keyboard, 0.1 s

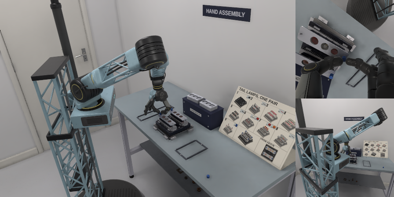R -2 835 1406, 1 100 0, -87 0 50, 6, tips 0 -17 158, 30 95 177, 0 12 160, -30 95 176. Base. Camera 936, -5 46 89, 99 10 0

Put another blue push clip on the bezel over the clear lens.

> f2 x6
